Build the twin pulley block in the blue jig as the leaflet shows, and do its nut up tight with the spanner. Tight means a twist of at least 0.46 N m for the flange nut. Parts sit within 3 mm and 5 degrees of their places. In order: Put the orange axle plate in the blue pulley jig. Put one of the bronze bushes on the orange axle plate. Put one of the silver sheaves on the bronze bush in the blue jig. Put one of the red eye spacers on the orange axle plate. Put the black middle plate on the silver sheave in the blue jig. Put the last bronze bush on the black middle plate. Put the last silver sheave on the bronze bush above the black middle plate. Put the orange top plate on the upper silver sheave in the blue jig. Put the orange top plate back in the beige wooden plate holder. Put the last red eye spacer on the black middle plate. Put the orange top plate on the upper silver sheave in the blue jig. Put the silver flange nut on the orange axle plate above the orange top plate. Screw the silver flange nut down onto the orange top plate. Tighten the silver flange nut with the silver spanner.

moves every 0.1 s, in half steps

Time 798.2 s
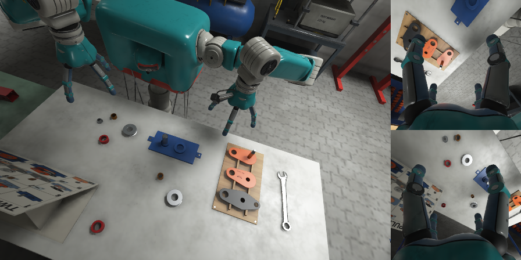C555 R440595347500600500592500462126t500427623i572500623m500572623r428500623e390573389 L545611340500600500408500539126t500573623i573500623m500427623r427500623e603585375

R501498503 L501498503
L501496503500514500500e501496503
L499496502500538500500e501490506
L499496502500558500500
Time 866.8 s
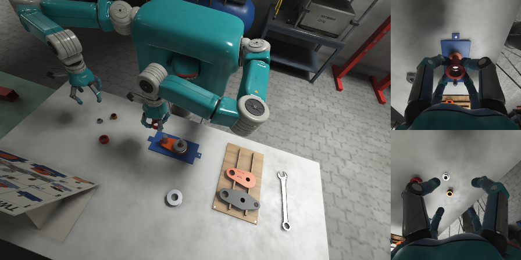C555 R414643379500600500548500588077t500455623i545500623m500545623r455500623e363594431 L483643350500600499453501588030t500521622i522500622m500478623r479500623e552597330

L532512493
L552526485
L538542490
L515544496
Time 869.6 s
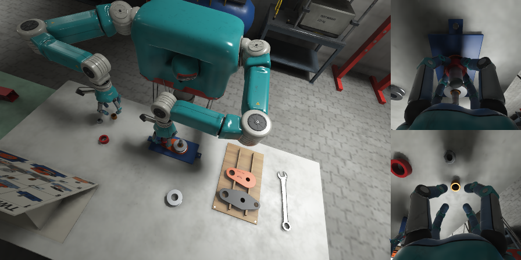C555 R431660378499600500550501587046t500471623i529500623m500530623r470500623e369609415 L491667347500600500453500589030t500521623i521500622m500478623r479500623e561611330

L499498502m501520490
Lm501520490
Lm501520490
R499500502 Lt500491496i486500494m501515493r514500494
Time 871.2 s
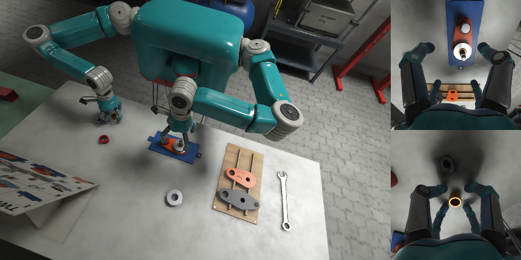C555 R430673378499600500550501587046t500471623i529500623m500530623r470500623e369616417 L507642336499600499453500588102t500558623i557500623m500443623r443500623e578596328

L587498441501498498500
L585498440i501500500m500499500
L584496438
L582494437500498500500
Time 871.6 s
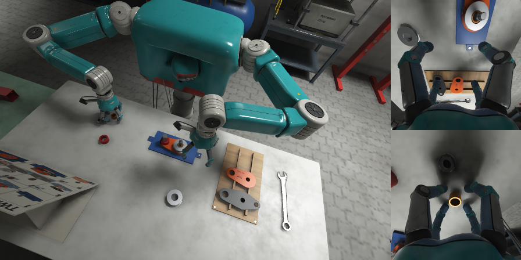C555 R430673378499600500550501587046t500471623i529500623m500530623r470500623e369616417 L526642322500600500452500588104t500559623i559500623m500442623r442500623e597596332

L582496440
L584498441
L586498442498498499500
L585496440
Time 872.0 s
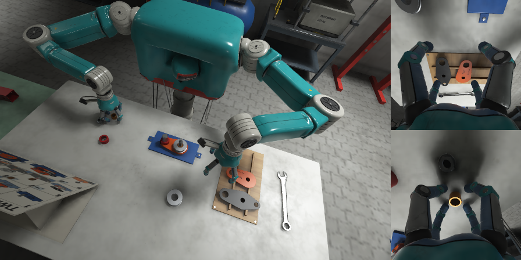C555 R430673378499600500550501587046t500471623i529500623m500530623r470500623e369616417 L544642309500600500451500587104t500559623i559500623m500441623r442500623e611595338

L582496440
L581498442
L580508443500498500500
L575524447
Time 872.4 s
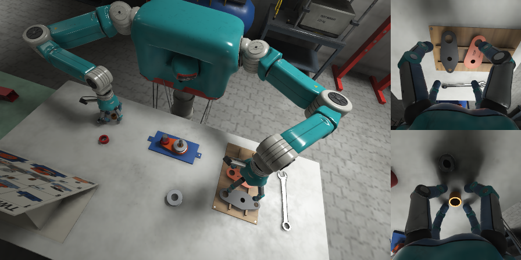C555 R430673378499600500550501587046t500471623i529500623m500530623r470500623e369616417 L563643296500600500450500587104t500559623i559500623m500441623r442500623e618594342

L558550458
L541570472
L522568486
L506554495
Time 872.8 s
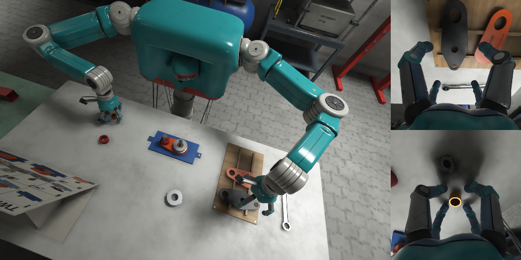C555 R430673378499600500550501587046t500471623i529500623m500530623r470500623e369616417 L572656289500600501450499587104t500559623i559500623m500441623r442500623e620600343

L500528500
L499506502
hold
hold
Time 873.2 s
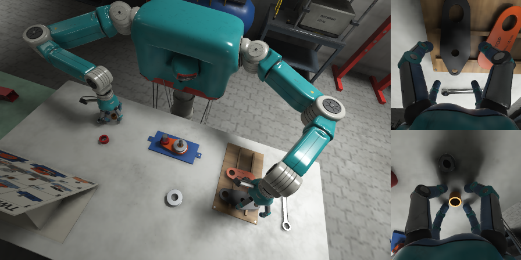C555 R430673378499600500550501587046t500471623i529500623m500530623r470500623e369616417 L572661289500600500450500587104t500559623i559500623m500441623r442500623e619602343

hold
L500506500498504499500
L499518497498506499500
L498528499500504500500
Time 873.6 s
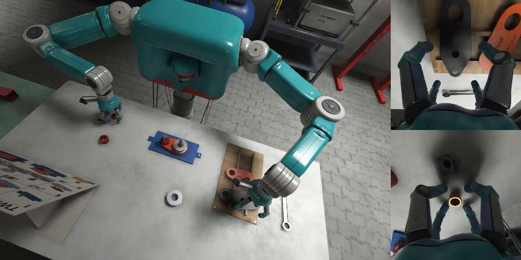C555 R430673378499600500550501587046t500471623i529500623m500530623r470500623e369616417 L572663288500600500452501588104t500559623i559500623m500441623r442500623e619603343

L500532500
L501528503
L501518503
hold
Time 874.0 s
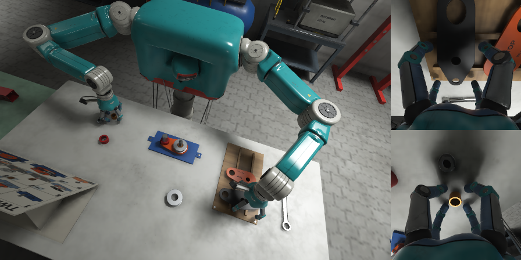C555 R430673378499600500550501587046t500471623i529500623m500530623r470500623e369616417 L572669288500600500452500588104t500559623i559500623m500441623r442500623e618606343

L501500503
hold
hold
hold
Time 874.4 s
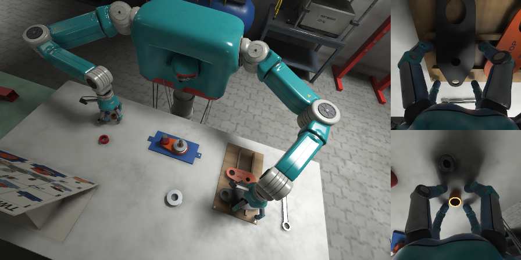C555 R430673378499600500550501587046t500471623i529500623m500530623r470500623e369616417 L572670288500600500452500588104t500559623i559500623m500441623r442500623e618606343

hold
hold
L502496501
hold
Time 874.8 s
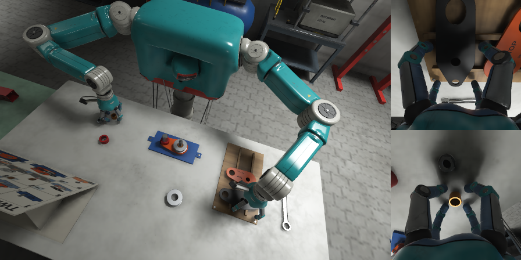C555 R430673378499600500550501587046t500471623i529500623m500530623r470500623e369616417 L572670288500600500452500588104t500559623i559500623m500441623r442500623e618606343

hold
hold
Lt500492501i492500501m500509501r508500501
hold
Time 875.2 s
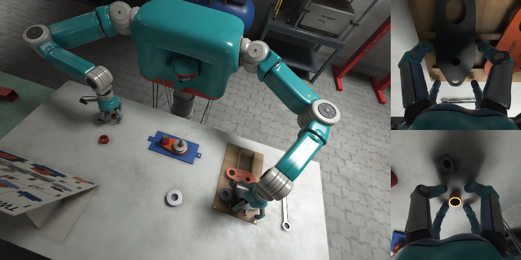C555 R430673378499600500550501587046t500471623i529500623m500530623r470500623e369616417 L572670288500600500452500588097t500555624i556500623m500445624r445500624e619606343

Lt500492501i492500501m500509501r508500501
Lt500495500i495500500m500508501r508500501
Li496500500m500508500r508500500
Lt500497499i495500500m500508500r508500500
